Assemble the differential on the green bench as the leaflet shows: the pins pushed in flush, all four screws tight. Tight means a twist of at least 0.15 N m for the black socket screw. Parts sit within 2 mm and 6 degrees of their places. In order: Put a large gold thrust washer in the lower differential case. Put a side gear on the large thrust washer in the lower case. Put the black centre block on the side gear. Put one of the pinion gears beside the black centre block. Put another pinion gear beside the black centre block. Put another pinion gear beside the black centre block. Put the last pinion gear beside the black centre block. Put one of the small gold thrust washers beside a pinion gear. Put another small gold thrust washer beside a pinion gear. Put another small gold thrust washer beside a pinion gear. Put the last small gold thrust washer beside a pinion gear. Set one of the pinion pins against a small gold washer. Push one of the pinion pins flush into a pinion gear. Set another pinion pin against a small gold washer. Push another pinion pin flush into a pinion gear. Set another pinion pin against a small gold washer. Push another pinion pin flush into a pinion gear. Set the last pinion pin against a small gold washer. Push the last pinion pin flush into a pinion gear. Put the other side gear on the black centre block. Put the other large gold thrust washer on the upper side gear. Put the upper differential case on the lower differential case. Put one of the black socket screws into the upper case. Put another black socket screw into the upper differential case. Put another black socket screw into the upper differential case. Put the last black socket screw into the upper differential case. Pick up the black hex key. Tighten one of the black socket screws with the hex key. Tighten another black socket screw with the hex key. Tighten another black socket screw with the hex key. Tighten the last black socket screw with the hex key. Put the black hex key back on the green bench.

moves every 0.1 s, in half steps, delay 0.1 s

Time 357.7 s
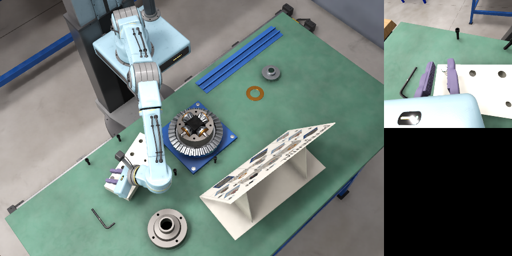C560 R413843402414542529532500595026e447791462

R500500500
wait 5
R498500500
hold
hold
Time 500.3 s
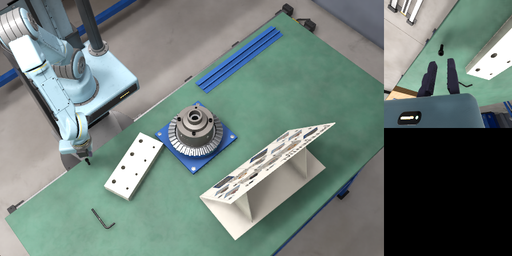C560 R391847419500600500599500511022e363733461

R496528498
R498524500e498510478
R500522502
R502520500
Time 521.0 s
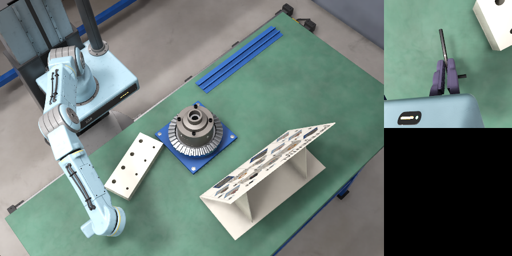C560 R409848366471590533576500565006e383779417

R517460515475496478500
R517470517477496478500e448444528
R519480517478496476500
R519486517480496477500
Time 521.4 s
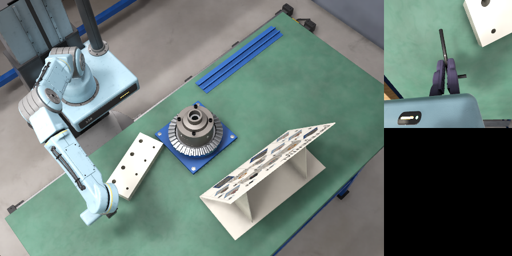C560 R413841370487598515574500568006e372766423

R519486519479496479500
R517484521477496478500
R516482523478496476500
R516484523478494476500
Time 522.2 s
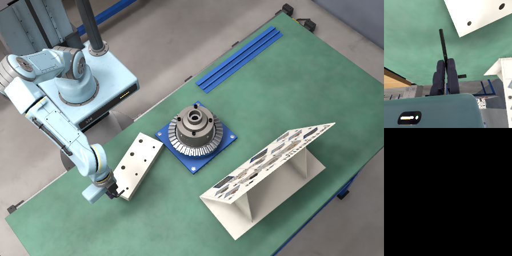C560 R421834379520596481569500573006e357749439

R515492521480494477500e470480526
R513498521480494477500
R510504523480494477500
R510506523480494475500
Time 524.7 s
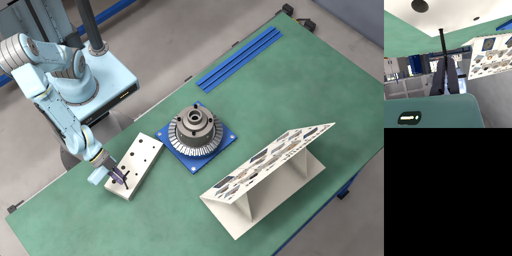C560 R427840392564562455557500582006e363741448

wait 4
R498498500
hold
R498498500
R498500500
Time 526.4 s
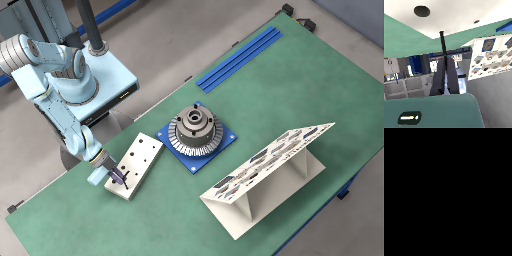C560 R426842393564562455557500582006e363741448

R502508502
R502508502
R502508500
R500508498
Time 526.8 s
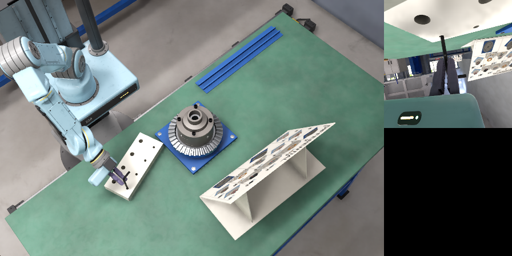C560 R426844393565562455557500582006e364742446

R498506500
R498506500
R498506500
R500506500
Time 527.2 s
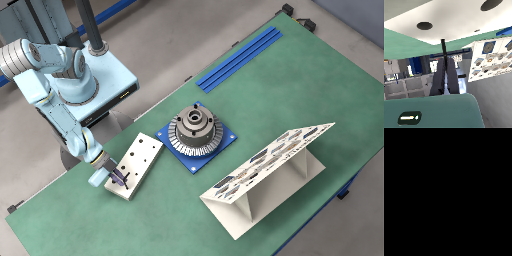C560 R426845393564562455557500582006e364743445

R500504500
hold
R500504498
hold
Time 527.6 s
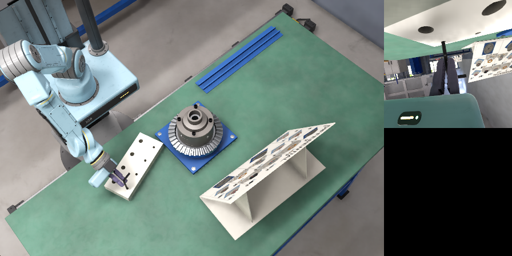C560 R426846393564562455557500582006e364744444

R502504500
R500504500
R500500500
hold
hold
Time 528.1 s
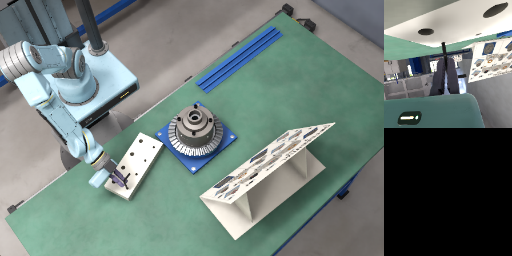C560 R426846392565562455557500582006e364744444

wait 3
R500500500500500500514
R500500500500500500507
hold
hold
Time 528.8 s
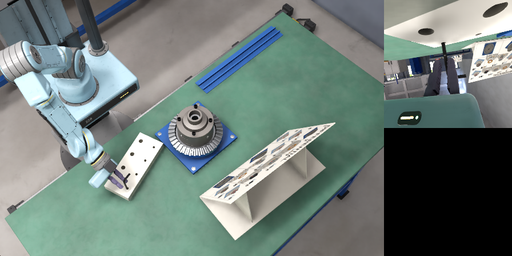C560 R426846392565562455557500582013e365744444

R500500500500500500506
R502500502
R504500504500500500510
R503500508
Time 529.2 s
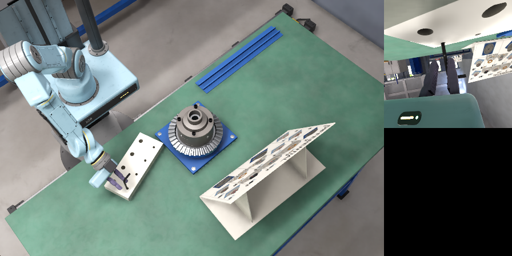C560 R427846393565562455557500582025e365744444

R501498510500500500503
R497494512
R493490514
R487486513
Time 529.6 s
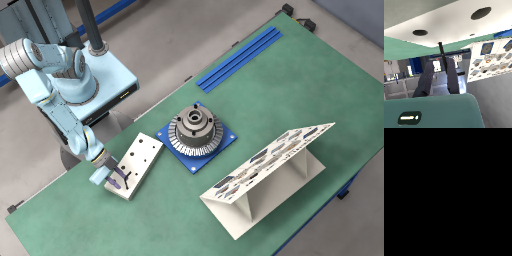C560 R426845395564562455557500582028e365743446

R485482511
R485482511
R487486511
R491492507
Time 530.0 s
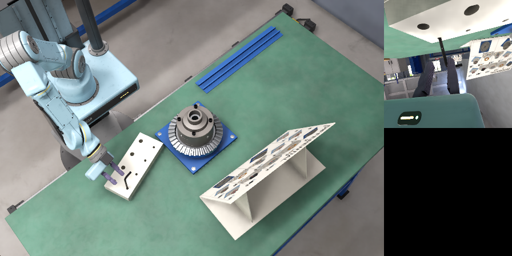C560 R423841398564562455557501582028e362739451

hold
hold
R500500500
hold
R500498500500498502500
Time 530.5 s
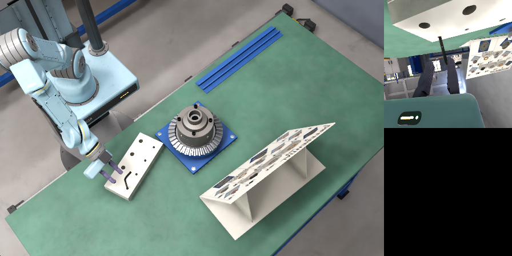C560 R422841398565562455557500582028e362739451

R500496500500494504500
R500494500498490506500
R498492498497486510500
R500488500497482514500
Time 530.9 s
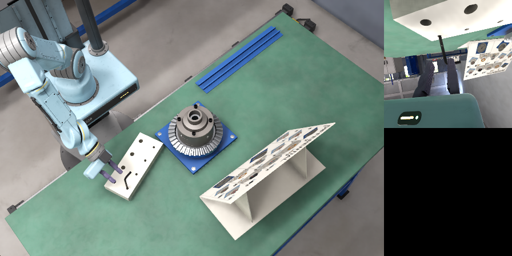C560 R422840398565564459551504586028e360738452

R500486504497478516500
R500488504497480516500
R498492502499486512500e464506497
R500492502499488508500
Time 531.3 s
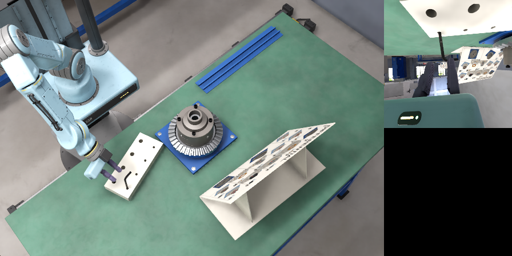C560 R422837399562571467538511592028e354738453

R500492502497488508500e474506496
R502492500497488508500
R502490498497486510500
R500488500497482516500
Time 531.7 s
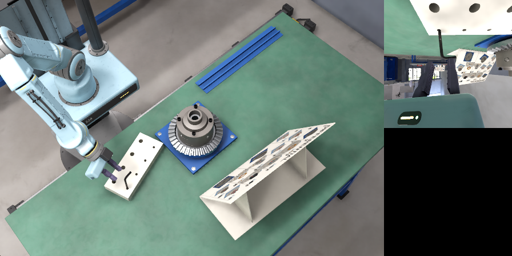C560 R422836399561573470529514595028e351739453

R502486504497478518500
R498486502497476518500
R498488500497474520500
R502494500494472522500
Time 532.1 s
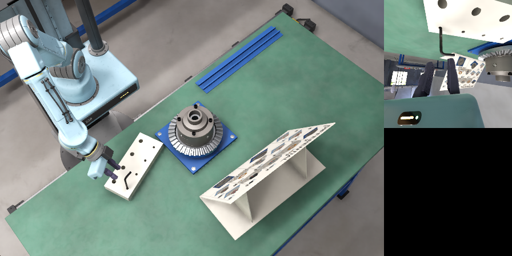C560 R422832399554582480507520598028e365734460

R502498498494474522500
R502500496496474522500
R502502496497474520500
R502504496495474520500
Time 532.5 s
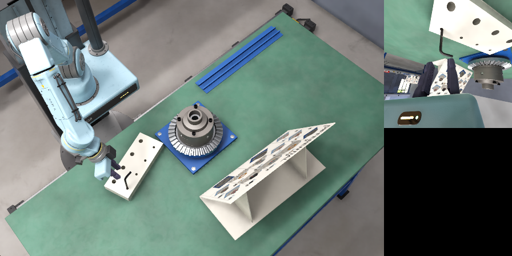C560 R423832399544589487484522596028e372734461

R504502496495474520500
R506502496497474520500
R504502496497474520503e536504501
R502502498495474520500
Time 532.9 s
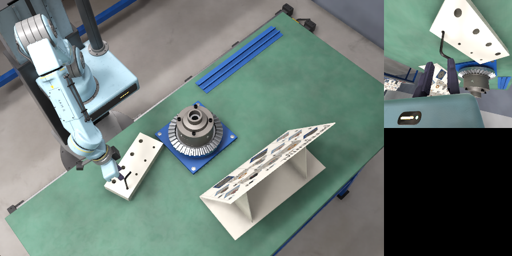C560 R423833398532594491462521590028e379735460

R504500498495474520500e538504507
R500500496496474522496
R504500498496474522500e538506507
R500500496495474520500e539504509
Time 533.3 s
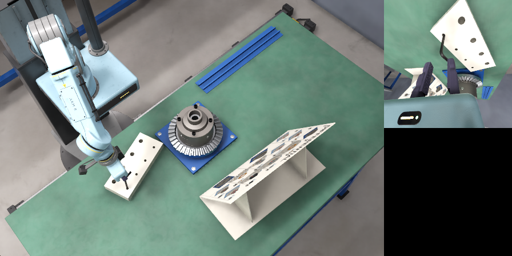C560 R424833397518598493442516580027e387736461

R502500496495474520500
R502500496497474520500e536506507
R502506496497474520500
R504514496495476520500e542512505
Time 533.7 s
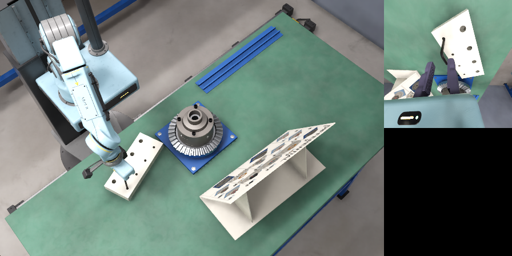C560 R424833397506600493427509567027e393737462

R500524494497482516500e544516501
R500538494499490508500e539520493
R499542492
R500538494e529518492
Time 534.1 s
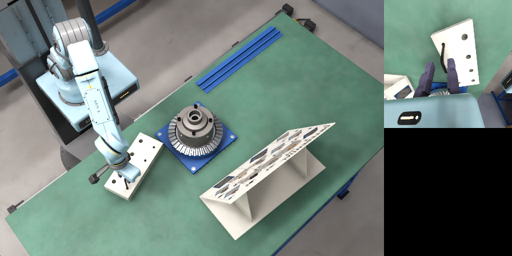C560 R425841395498600491419503558027e402741461

R500532496e532516496
R502528500498500500500
R498524500e522512500
R498520500
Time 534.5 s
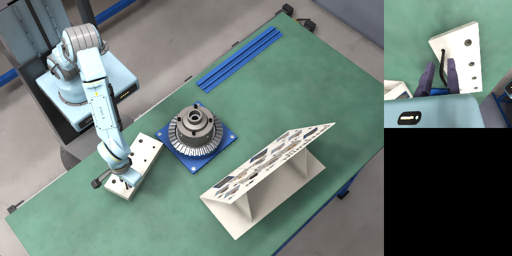C560 R425846395498600491419504559027e407744460

R498514500
hold
hold
R502500500
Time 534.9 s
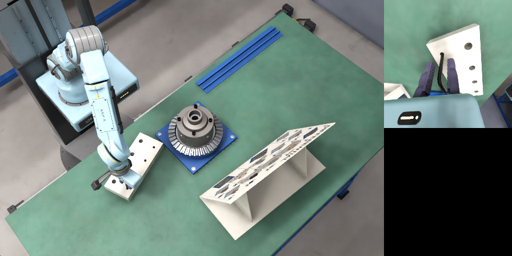C560 R424849395498600491419504559027e409745459

hold
R502500500500500500493e510504503
R504500498
R504500496500500500487e512506503
R502500494
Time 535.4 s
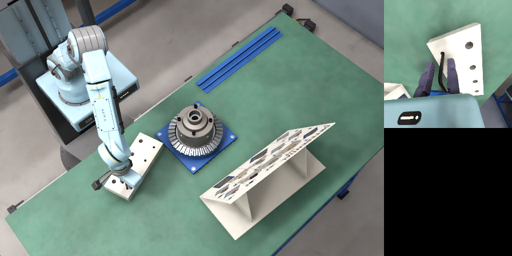C560 R425849394498600491419504559027e411746460

R506500496500500500483e514506503
R506500496
hold
hold
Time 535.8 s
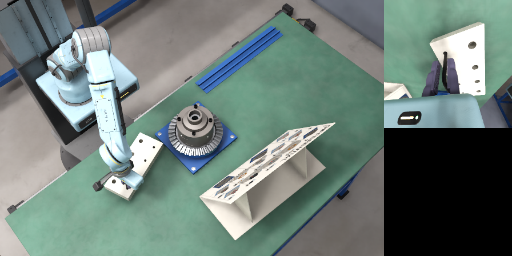C560 R426849393498600491419504559010e413747460

hold
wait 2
R500498500500500500503
R500498500500500500503
R500500500500500500495
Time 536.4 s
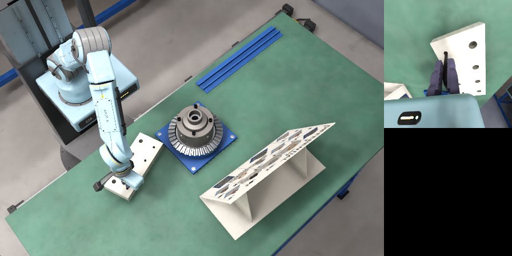C560 R426849393498600491419504559012e413747460

hold
hold
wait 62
R500500500500500500505
hold
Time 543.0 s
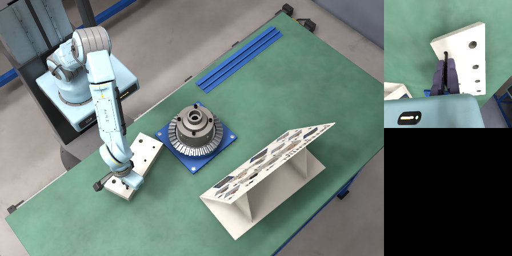C560 R426849393498600491419504559006e413747460

hold
hold
R500500500500500500489
hold
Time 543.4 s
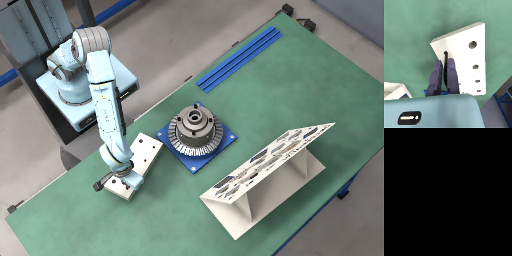C560 R426849393498600491419504559011e413747460

hold
hold
hold
hold
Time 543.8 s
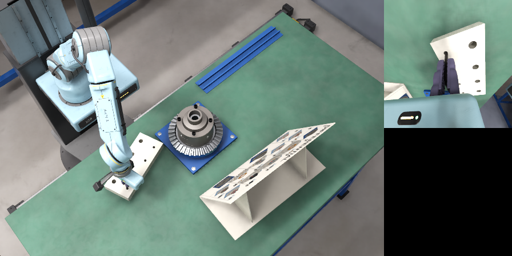C560 R426849393498600491419504559005e413747460

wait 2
R500494500e510502507
R500486502
R500476504e507494519
R502468504500498500500
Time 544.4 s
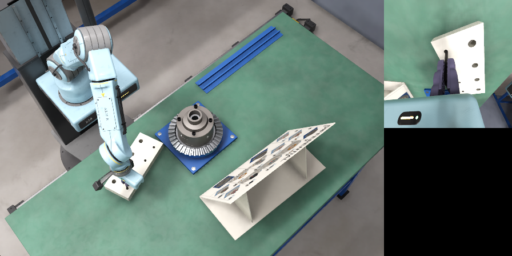C560 R426846394498600491419504559005e414746463

R507464509502492500500
R515462513504484500500
R523464516504476500500
R531468518504468502500
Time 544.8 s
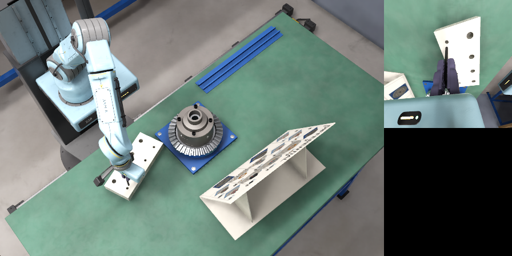C560 R429838396499600492413503549005e412743467

R535470520504466500500
R537470523504464500500
R537468523506464500500
R539468523506464500500
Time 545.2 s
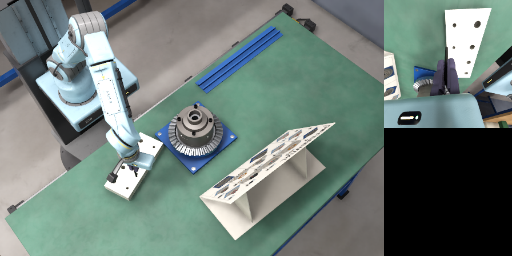C560 R437831401500600496403501523005e411741470

R537468521504464500500
R537470521504464500500
R537468521504464500500
R535470518504464500500
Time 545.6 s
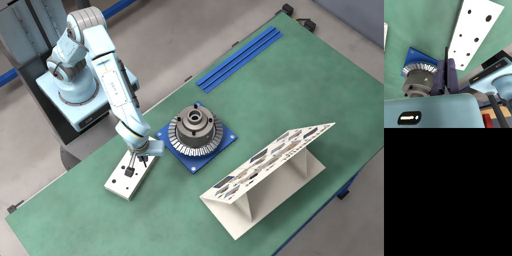C560 R445824406500600499400500495005e410739472

R535476520504464500500
R533482520502464500500
R533484520500464500500
R535484518500464500500
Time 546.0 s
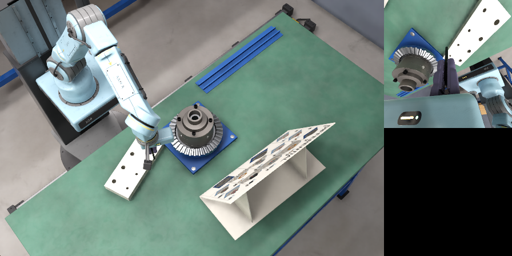C560 R453819410500600500405500468005e410739474

R535488518500464500500
R533488520500464500500
R533488522500464500500
R535486522500462500500
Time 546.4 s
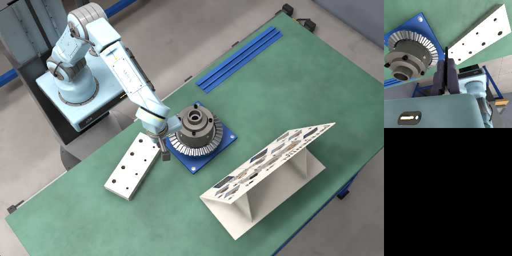C560 R460816415500600500418500443005e411739475

R535486522500464500500
R535486522500464500500
R537486521500464500500
R537486521500462500500
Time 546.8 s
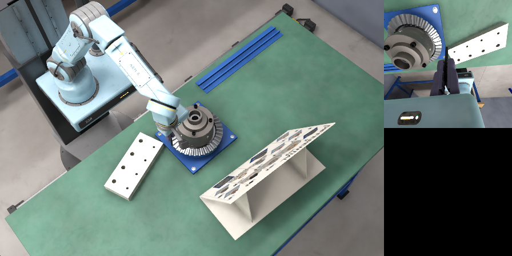C560 R468813419500600500437500422005e413740476

R537486523500462500500
R534486524500464500500
R532488524500464500500e504504496
R533488522500464500500
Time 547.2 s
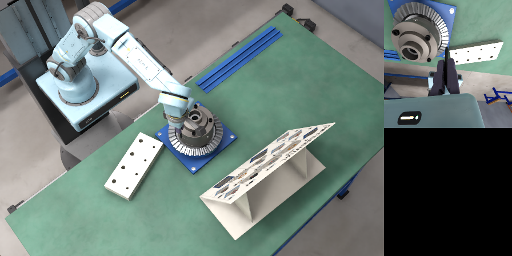C560 R476810425500600500462500407005e415741476

R531494518500468500500
R531504520502470500500
R527514518500474500500
R523518516500478500500e523510512
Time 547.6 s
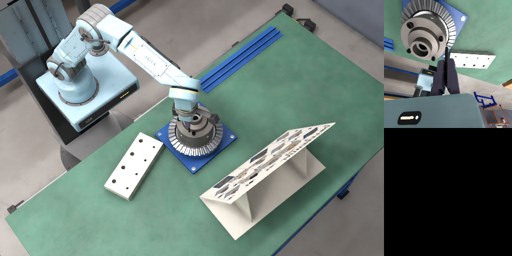C560 R482810429500600500485500401005e417743475

R517518511500484500500
R513518509500488500500
R504518502e511506509
R500516502
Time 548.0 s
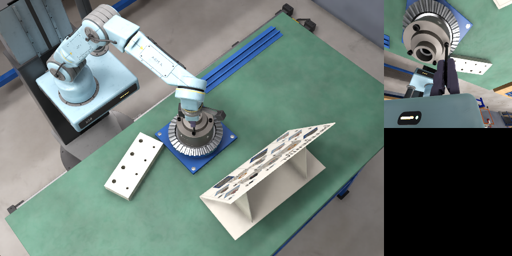C560 R485815430500600500494500400005e421744477

hold
R498502498
hold
hold
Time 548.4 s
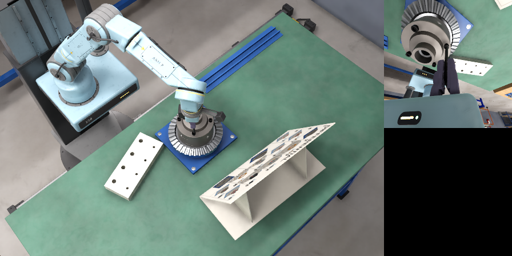C560 R485816430500600500494500400005e422744478

hold
hold
hold
hold
hold
hold
R500498502
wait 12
R500502500
hold
R500504500
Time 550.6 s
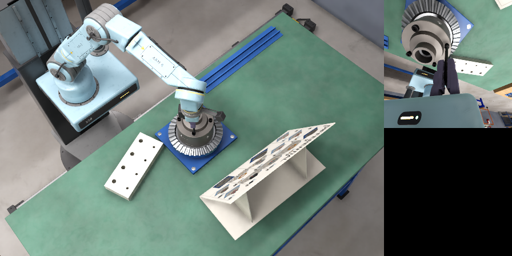C560 R485816431500600500494500400005e422744478

R500504500
R500504500
R500504500
hold
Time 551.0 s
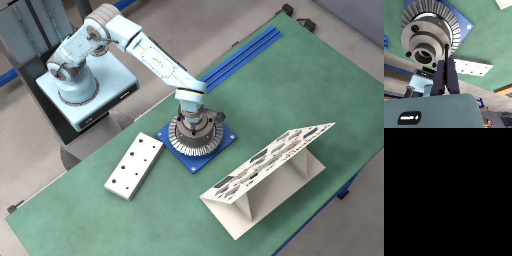C560 R485816431500600500494500400005e422745478

R500504500
hold
R500504500
hold
R500500500
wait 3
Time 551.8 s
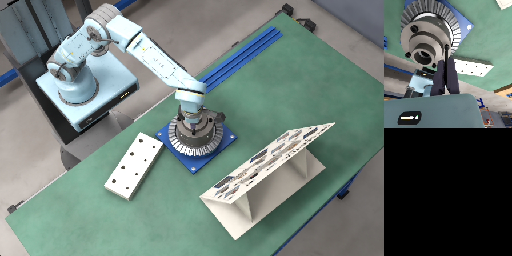C560 R485817431500600500494500400005e422745478

hold
hold
R500502500
R500504500
R500506500
hold
hold
R502504500
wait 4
R500504500
hold
hold
